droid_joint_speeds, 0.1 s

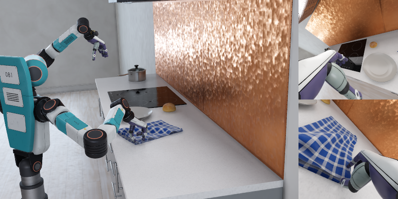R joints 130 113 -117 135 56 -83 54, 352 -463 931, -3 1 -100, 85 -53 -3, 17, tips 15 22 122, 15 73 123, 6 36 87, -8 32 78, -18 32 70. L joints 128 4 -69 61 75 -105 54, 560 -54 1314, 0 0 -100, -100 0 0, 93, tips 15 10 122, 21 -103 119, 4 -105 123, -13 -106 119, -28 -102 98. Torso joints 335. Camera -1073 -1524 1615, 79 55 -26, 56 -83 -5

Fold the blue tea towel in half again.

[-0.02, 0.04, 0.03, 0.06, 0.00, -0.03, 0.01, 0.91, 0.011, 0.046, -0.010, 0.010, -0.050, -0.010, 0.000, -0.006, -0.015, 0.001, -0.010, -0.006, 0.004, -0.002, -0.013, 0.00, 0.00, 0.00, 0.00, 0.00, 0.00, 0.00, 0.00, 0.000, 0.000, 0.000, 0.000, 0.000, 0.000, 0.000, 0.000, 0.000, 0.000, 0.000, 0.000, 0.000, 0.000, 0.000, 0.000]
